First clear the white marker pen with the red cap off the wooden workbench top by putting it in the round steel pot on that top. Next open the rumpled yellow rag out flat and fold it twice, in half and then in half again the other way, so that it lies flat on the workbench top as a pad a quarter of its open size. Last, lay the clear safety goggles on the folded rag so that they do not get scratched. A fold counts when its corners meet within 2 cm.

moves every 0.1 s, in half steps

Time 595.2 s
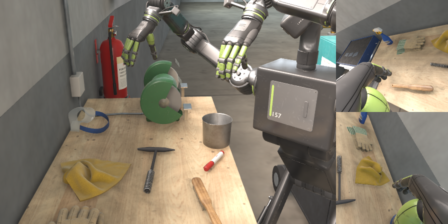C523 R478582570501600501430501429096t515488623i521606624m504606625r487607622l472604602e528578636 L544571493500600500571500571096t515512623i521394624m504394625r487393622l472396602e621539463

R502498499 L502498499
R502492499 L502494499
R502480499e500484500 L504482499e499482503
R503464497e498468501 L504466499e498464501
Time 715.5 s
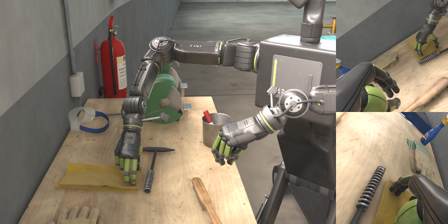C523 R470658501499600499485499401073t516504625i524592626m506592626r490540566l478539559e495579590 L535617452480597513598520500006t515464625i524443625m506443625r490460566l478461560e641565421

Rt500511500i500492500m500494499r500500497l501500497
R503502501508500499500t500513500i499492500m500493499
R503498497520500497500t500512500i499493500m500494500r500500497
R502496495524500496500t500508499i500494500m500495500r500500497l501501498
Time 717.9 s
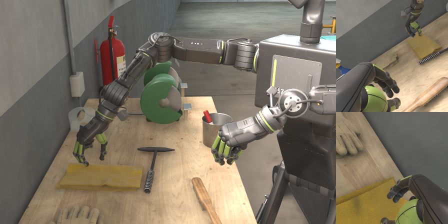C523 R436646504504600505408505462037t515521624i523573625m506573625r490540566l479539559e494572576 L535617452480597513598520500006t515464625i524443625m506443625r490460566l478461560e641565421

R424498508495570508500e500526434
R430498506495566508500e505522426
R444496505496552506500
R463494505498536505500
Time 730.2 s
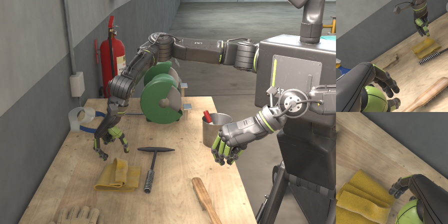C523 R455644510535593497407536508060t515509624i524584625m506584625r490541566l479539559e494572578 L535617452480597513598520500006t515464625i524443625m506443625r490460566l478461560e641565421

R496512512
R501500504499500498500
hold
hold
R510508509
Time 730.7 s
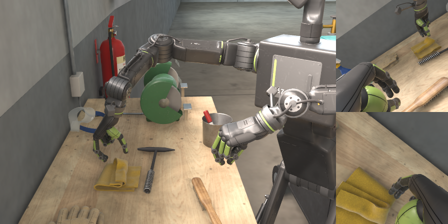C523 R455645511538593497408538508060t515509624i524584625m506584625r490541566l479539559e494573579 L535617452480597513598520500006t515464625i524443625m506443625r490460566l478461560e641565421

R515518518
R516522520
R514520516
R512518509
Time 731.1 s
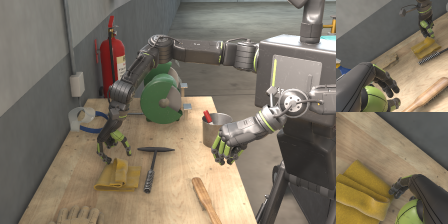C523 R457650515537593497408538508060t515509624i524584625m506584625r490541566l479539559e494575582 L535617452480597513598520500006t515464625i524443625m506443625r490460566l478461560e641565421

R510514503
R508508499
hold
hold
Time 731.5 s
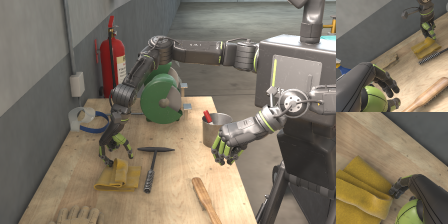C523 R458652515537593497408538508060t515509624i524585625m506584625r490541566l479539559e494576583 L535617452480597513598520500006t515464625i524443625m506443625r490460566l478461560e641565421

hold
R509494501
R515492499
R516490498
R516488496e501490496
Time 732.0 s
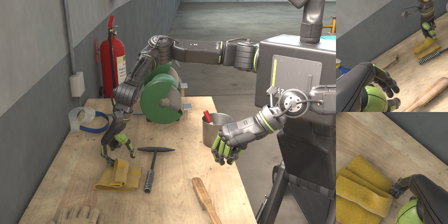C523 R460651515537593497408537508060t515509624i524585625m506584625r490541566l479539559e494575583 L535617452480597513598520500006t515464625i524443625m506443625r490460566l478461560e641565421

R516488496
R515486495
R515486495
R515484495
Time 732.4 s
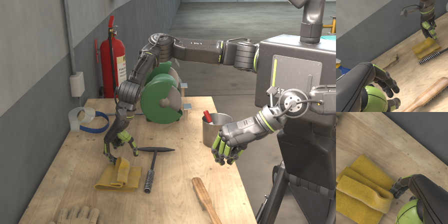C523 R463649514537593497408537508060t515509624i524585625m506584625r490541566l479539559e494573583 L535617452480597513598520500006t515464625i524443625m506443625r490460566l478461560e641565421

R512484493
R511484494
R509488497
hold
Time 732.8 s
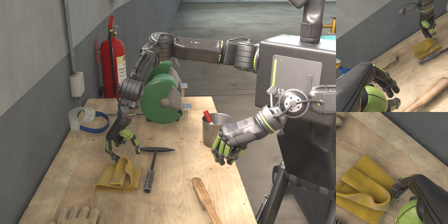C523 R465647513537593497408537508060t515509624i524585625m506584625r490541566l479539559e494572583 L535617452480597513598520500006t515464625i524443625m506443625r490460566l478461560e641565421

hold
hold
hold
hold
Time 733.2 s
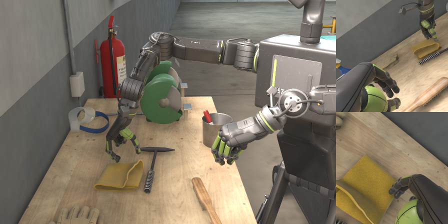C523 R465647513537593497408538508060t515509624i524585625m506584625r490541566l479539559e494572583 L535617452480597513598520500006t515464625i524443625m506443625r490460566l478461560e641565421

hold
hold
hold
hold
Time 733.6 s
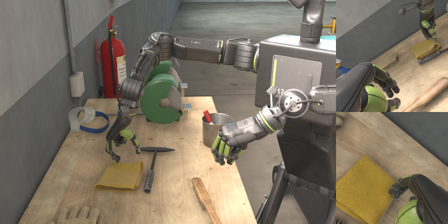C523 R465647513537593497408538508060t515509624i524585625m506584625r490541566l479539559e494572583 L535617452480597513598520500006t515464625i524443625m506443625r490460566l478461560e641565421

R506500494501502515500t500509500i500491500m500492500
R510502488504504528500t500513500i500488500m500488500
R514500486504504535500t500512500i500488500m500488500
R514502486502504535500t500503500i500499500m500499500
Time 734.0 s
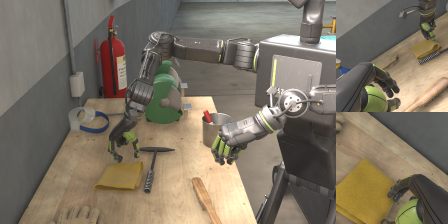C523 R465648511521598498403522510038t515520624i524574625m506574625r490541566l479539559e494572581 L535617452480597513598520500006t515464625i524443625m506443625r490460566l478461560e641565421

R512504487503504533500t501507499i500497500m500497499r500500498l500500499
R511508490504504528500t500499500i500499500m500499500r500499500l500500501e499496468
R508510497502502518500t500504499i500496500m500495499r500500499l500500499e500496477
R505514502501498508500t499500500m500498500r500500501l500500501
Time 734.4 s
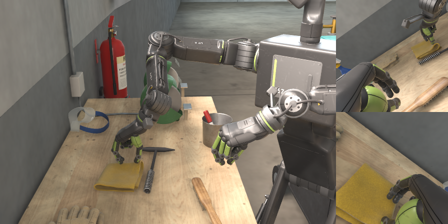C523 R466649509502600500401502513034t515523624i524572625m506572625r490540565l478539559e494571576 L535617452480597513598520500006t515464625i524443625m506443625r490460566l478461560e641565421

R505516507499494503500t500504500l501500500
R505516509500492500500t500498500i500501500m500501500
R504518511500490500500t500499500i500500501
R504516511500490500500i500500501
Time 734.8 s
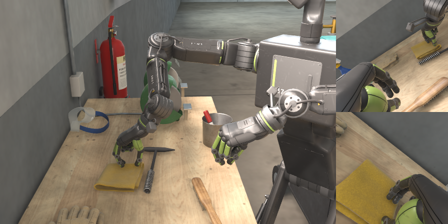C523 R466654510500600500400500508032t515523624i524571625m506571625r490540566l479539559e494573578 L535617452480597513598520500006t515464625i524443625m506443625r490460566l478461560e641565421

R503516509500492500500i500499500
R503512508500494500500
R504508505e499516509
Rm500500501e499508504
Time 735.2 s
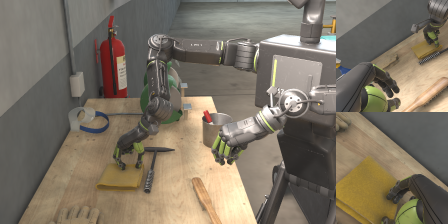C523 R467656511500600500400500503032t515524624i524570626m506571625r490540566l479539559e494575580 L535617452480597513598520500006t515464625i524443625m506443625r490460566l478461560e641565421

R503500501t500500501
hold
Rt500499501
R500500500
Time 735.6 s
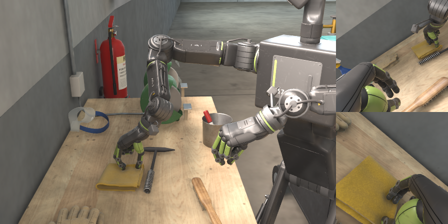C523 R467657512500600500400500503031t515524625i524570625m506570625r490540566l479539559e494575580 L535617452480597513598520500006t515464625i524443625m506443625r490460566l478461560e641565421

R490500502
R482498502i500501500
R478498504
R482496502t500500499m501501500
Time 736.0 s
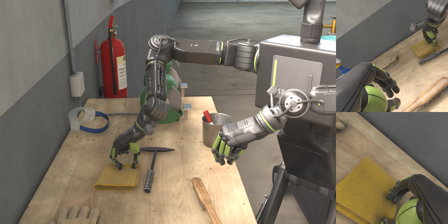C523 R463656512500600500400500503032t515523625i524570625m506570625r490540566l479539559e494575581 L536617452480597513598520500006t515464625i524443625m506443625r490460566l478461560e641565421

R490484502
R498470501
R503462501
R504460505m499500500
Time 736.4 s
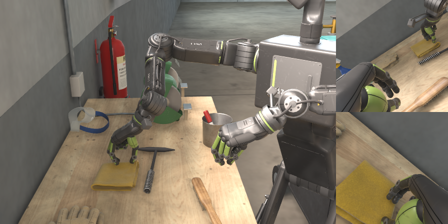C523 R462651512500600500400500503033t515523624i524571625m507571625r490540566l479539559e494573582 L535617452480597513598520500006t515464625i524443625m506443625r490460566l478461560e641565421

R502452512
R504448518
R502454516
R502470512
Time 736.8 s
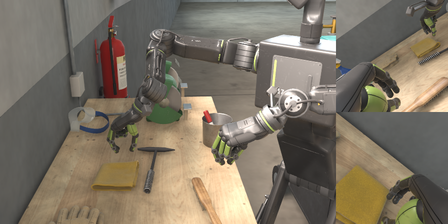C523 R462641515500600500400500503033t515523624i524571625m506571625r490540566l479539559e495571588 L535617452480597513598520500006t515464625i524443625m506443625r490460566l478461560e641565421

R502484506
hold
hold
R490496520500508500500e501494504
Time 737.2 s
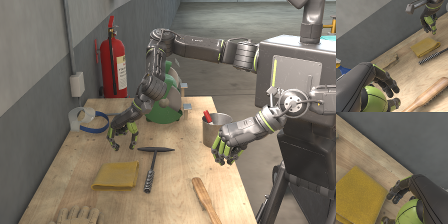C523 R462641516501600500400501504033t515523624i524571625m506571625r490540566l479539559e495570589 L535617452480597513598520500006t515464625i524443625m506443625r490460566l478461560e641565421

R478496544503516501500
R463496569503526501500
R455498587503532501500
R450498592503534501500
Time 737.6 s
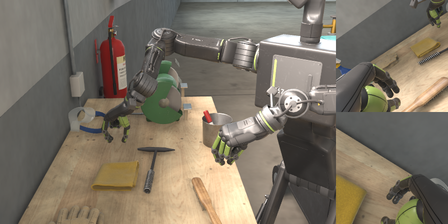C523 R453640532500600502403500523033t515523624i524571625m506571625r490540566l479539559e496571596 L535617452480597513598520500006t515464625i524443625m506443625r490460566l478461560e641565421

R449496593503536501500e509504531
R449496593504538501500
R449496593504536501500
R449496593503536503500
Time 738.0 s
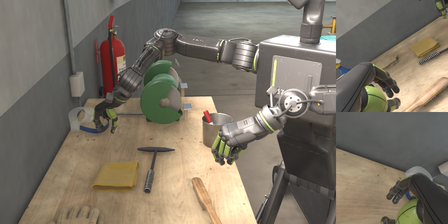C523 R442640552501600504413499549033t515523624i524571625m506571625r490540566l479539559e499572603 L535617452480597513598520500006t515464625i524443625m506443625r490460566l478461560e641565421

R449496595503536503500
R452498592504534501500
R455502587504532501500
R457506581503530501500
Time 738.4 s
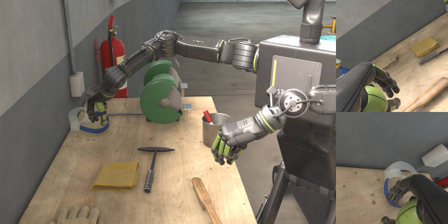C523 R431641571502600506428497569033t515523624i524571625m506571625r490540566l479539559e500575606 L535617452480597513598520500006t515464625i524443625m506443625r490460566l478461560e641565421

R461508576502526499500
R473506561502520499500
R481504541503514501500
R490500520503508501500
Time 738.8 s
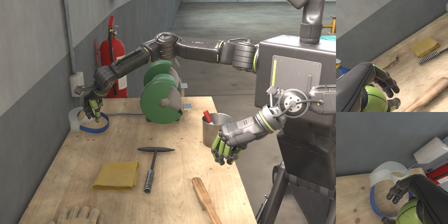C523 R425643583504600507438497578033t515523624i524571625m506571625r490540566l479539559e499577605 L535617452480597513598520500006t515464625i524443625m506443625r490460566l478461560e641565421

R500498506
hold
hold
R502516499
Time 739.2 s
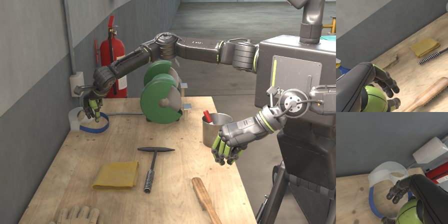C523 R425643583504600507438497578033t515523624i524571625m506571625r490540566l479539559e499577605 L535617452480597513598520500006t515464625i524443625m506443625r490460566l478461560e641565421

R502538499
R501550497
R501548497
R504538494
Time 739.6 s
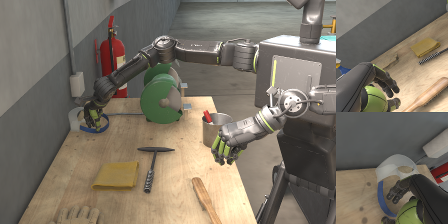C523 R424654583504600507438497579033t515523624i524571625m506571625r490540566l479539559e498580602 L535617452480597513598520500006t515464625i524443625m506443625r490460566l478461560e641565421

R509526490
R514512486
R518502481
R523498475i500499500e498492490
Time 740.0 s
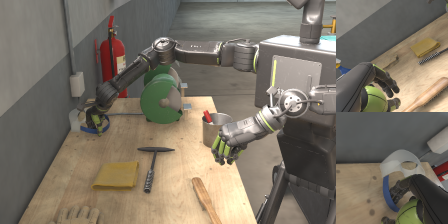C523 R427657579503600507438496579033t515523624i524571625m506571625r490540566l479539559e497581601 L535617452480597513598520500006t515464625i524443625m506443625r490460566l478461560e641565421

R525496470
R531496461
R535498455
R538496452
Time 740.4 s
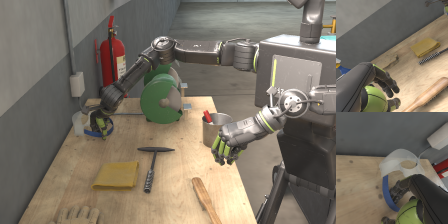C523 R433657571503600507438496578032t515523624i524570625m506571625r490540566l479539559e497580599 L535617452480597513598520500006t515464625i524443625m506443625r490460566l478461560e641565421

R538496452
R538496452
R538498452
R534498458497500499500e493496475
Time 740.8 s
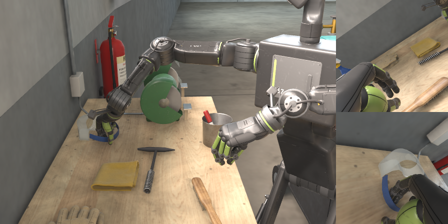C523 R440657562503600508438496578032t515523624i524570625m506571625r490540566l479539559e496580596 L535617452480597513598520500006t515464625i524443625m506443625r490460566l478461560e641565421

R528498466e494494477
R517496481
hold
hold
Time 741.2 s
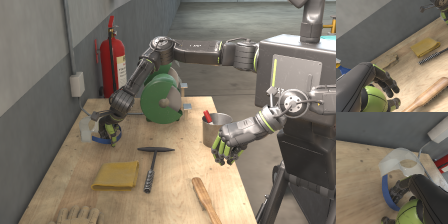C523 R443657557504600507438497578032t515523624i524570625m506571625r490540566l479539559e495579593 L535617452480597513598520500006t515464625i524443625m506443625r490460566l478461560e641565421

hold
hold
R499480504t500494500i500507500m500506500
R495460510t500484500i500516500m500516500
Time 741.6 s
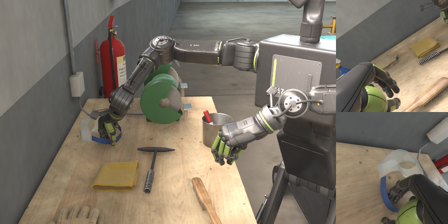C523 R442655558504600506438497578038t515520624i524574626m506574625r490540566l479539559e495578594 L535617452480597513598520500006t515464625i524443625m506443625r490460566l478461560e641565421

R493446515
R493438515
R491428516501498502500
R486424520503494501500
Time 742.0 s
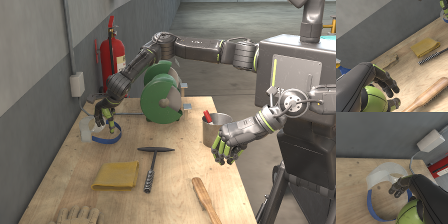C523 R440641561503600507437497578064t515507624i524586625m506586625r490540566l479539559e497575599 L535617452480597513598520500006t515464625i524443625m506443625r490460566l478461560e641565421

R477434530501486504500
R466450540500478506500
R455468552501468508500
R449478559502462510500
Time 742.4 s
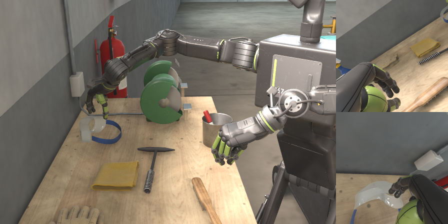C523 R431632571498600507424494564064t515507624i524586625m506586625r490540566l479539559e500574608 L535617452480597513598520500006t515464625i524443625m506443625r490460566l478461560e641565421

R446482562502460512500
R449484559502460512500
R459486547502468510500
R472490534500478506500
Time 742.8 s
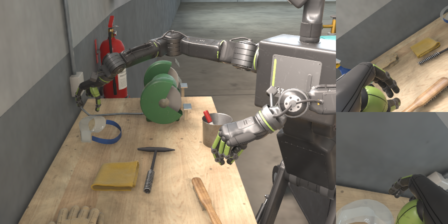C523 R420630582489599506411488543064t515507624i524586625m506586625r490540566l479539559e506577618 L535617452480597513598520500006t515464625i524443625m506443625r490460566l478461560e641565421

R485492516499488504500
R498496505
hold
hold
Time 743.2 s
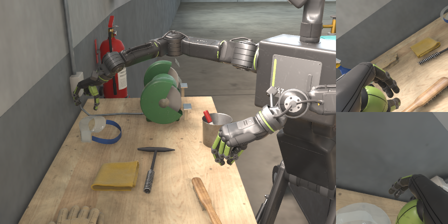C523 R419629583488599506409486540064t515507624i524586625m506586625r490540566l479539559e507578620 L535617452480597513598520500006t515464625i524443625m506443625r490460566l478461560e641565421

R501514497501490502500
R498534494501478502500
R495544493501474502500
R495544493501478502500
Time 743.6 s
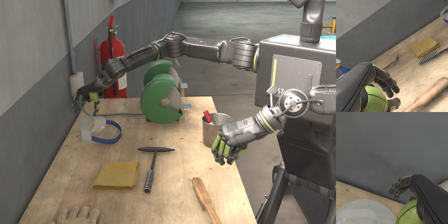C523 R417637582486599504405485526064t515507624i524586625m506586625r490540566l479539559e508579621 L535617452480597513598520500006t515464625i524443625m506443625r490460566l478461560e641565421

R499540496499484503500
R503534497498492501500
R504528499
R504522499
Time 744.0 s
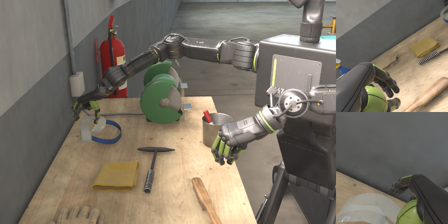C523 R417645581485599503403485521064t515507624i524586625m506586625r490540566l479539559e507581621 L535617452480597513598520500006t515464625i524443625m506443625r490460566l478461560e641565421

R504512501
hold
hold
Rt500507500i500495500m500495500
hold
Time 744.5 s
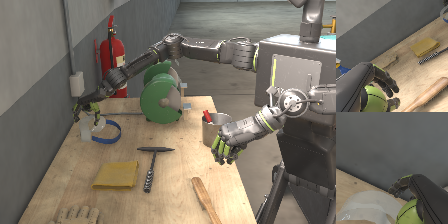C523 R417646582485599503403485521062t515508624i524585625m506586625r490540566l479539559e507581620 L535617452480597513598520500006t515464625i524443625m506443625r490460566l478461560e641565421

Ri500495500m500495500
Rt500505500i500495500m500495500
Ri500495500m500495500
Rt500504500i500495500m500495500
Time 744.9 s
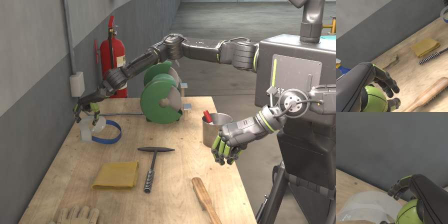C523 R417646582485599503403485521048t515515624i524578625m506579625r490540566l479539559e507581620 L535617452480597513598520500006t515464625i524443625m506443625r490460566l478461560e641565421

Rt500503500i500495500m500495500
Rt500504500i500495500m500495500
Ri500495500m500495500
Rt500504500i500495500m500495500
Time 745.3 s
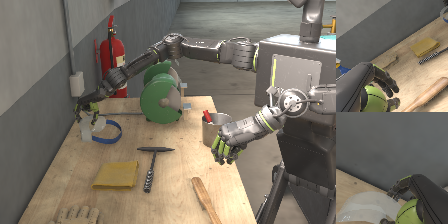C523 R417646582485599503403485521039t515519624i524573626m506573625r490540566l479539559e507581620 L535617452480597513598520500006t515464625i524443625m506443625r490460566l478461560e641565421

Rt500499500i500500499m500498500
Rt500505499i500498499m500498499
Rt501511498i499495499m500496498r500500497l500500498
Rt501515497i499493499m500494498
Rt501514498l500500497
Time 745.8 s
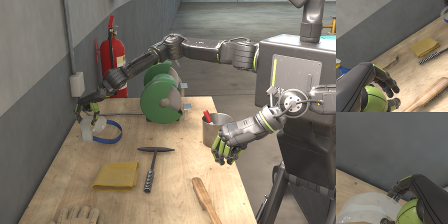C523 R417646582485599503403485521036t515520624i524571625m506571625r490540563l479539557e507581620 L535617452480597513598520500006t515464625i524443625m506443625r490460566l478461560e641565421

Rt501514498i499492499m500493498r500500497
Rl501500498
Rr500500497l501501498
Rr500500497l500501498
R502494499
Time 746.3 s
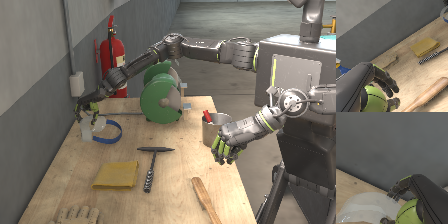C523 R417646582485599503403485521036t515520624i523571626m506571625r491540559l479540554e507581620 L535617452480597513598520500006t515464625i524443625m506443625r490460566l478461560e641565421

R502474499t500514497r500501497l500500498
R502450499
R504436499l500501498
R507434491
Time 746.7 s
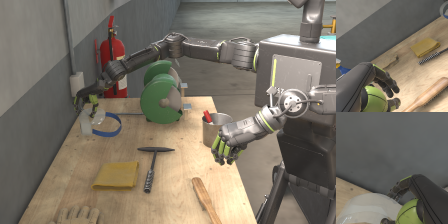C523 R417638581485599503403485521036t515520624i523571626m506571625r491541557l479541552e508580622 L535617452480597513598520500006t515464625i524443625m506443625r490460566l478461560e641565421

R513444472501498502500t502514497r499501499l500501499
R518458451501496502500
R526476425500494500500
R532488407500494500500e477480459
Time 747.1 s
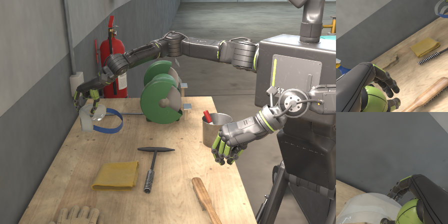C523 R421629569485599503403484518036t515520624i523571626m506571625r490542556l478542552e507579620 L535617452480597513598520500006t515464625i524443625m506443625r490460566l478461560e641565421

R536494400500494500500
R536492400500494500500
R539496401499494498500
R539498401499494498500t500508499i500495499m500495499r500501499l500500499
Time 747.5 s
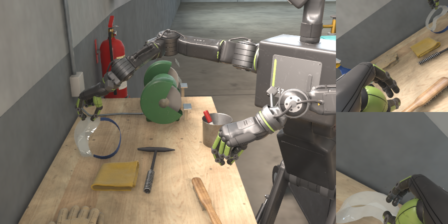C523 R428629547485599502402485514016t517533621i523564624m506564623r490542556l478542552e501575610 L535617452480597513598520500006t515464625i524443625m506443625r490460566l478461560e641565421

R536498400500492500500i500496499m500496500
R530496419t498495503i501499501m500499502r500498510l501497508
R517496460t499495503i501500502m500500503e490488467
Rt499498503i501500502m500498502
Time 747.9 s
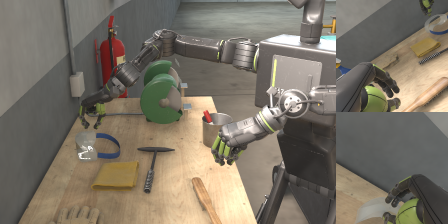C523 R433629533485599502402484511016t515531624i523562625m506562625r490540563l479539557e497573599 L535618452480597513598520500006t515464625i524443625m506443625r490460566l478461560e641565421

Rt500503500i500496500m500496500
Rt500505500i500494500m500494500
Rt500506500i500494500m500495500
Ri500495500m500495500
